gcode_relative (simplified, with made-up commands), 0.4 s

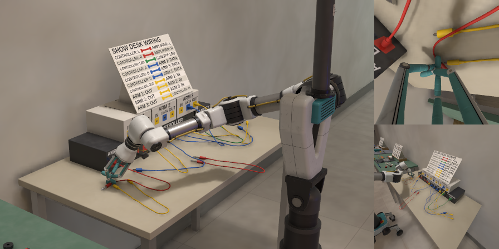R 744 166 9, 50 17 -85, -48 87 -11, 34, tips 0 2 190, -33 -23 177, 25 -10 182. Base. Camera -568 1484 940, 54 -76 -35, -81 -58 1

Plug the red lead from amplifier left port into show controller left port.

G91 G1 X-13.3 Y-6.9 Z30.2 A0.2 B0.1 C-0.7 S44.0
M100 (thumb) 0.0 3.6 0.7
M100 (index) 0.3 0.2 1.3
M100 (middle) 1.5 -0.2 2.2
